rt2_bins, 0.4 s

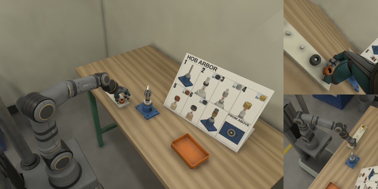R 454 140 24, 0 0 -100, 100 0 0, 29, tips 12 18 105, 20 59 105, 5 60 105. Base. Camera 60 -607 781, 44 62 -65, 82 -57 1

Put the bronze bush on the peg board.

0 128 128 128 128 128 128 98 129 122 127 128 134 128 129 134 128 128 128 128
